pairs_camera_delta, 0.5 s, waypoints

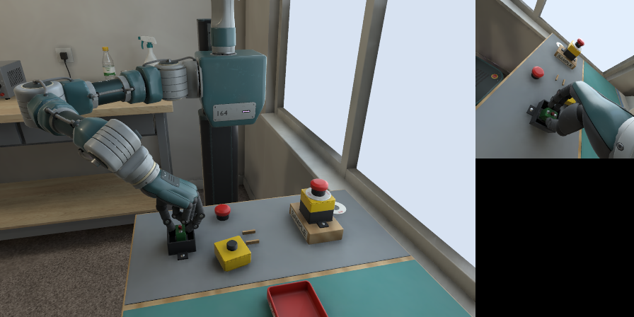R -120 139 658, -2 90 44, 99 -6 15, 20, tips 14 27 125, 24 61 126, 6 62 126, -10 42 56, -22 42 51. Base. Camera 465, 0 -90 -44

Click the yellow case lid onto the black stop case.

position x=+31 y=-23 z=-25 rotation rx=-8.3 ry=+18.2 rz=+9.5 grip=+48 thumb thumb_x=+1 thumb_y=-26 thumb_z=-1 index index_x=-1 index_y=+29 index_z=-1 middle middle_x=+0 middle_y=+27 middle_z=-1 ring ring_x=+0 ring_y=-2 ring_z=+8 little little_x=+1 little_y=-2 little_z=+6 | base forward=+0 left=+0 turn_left=+0.0
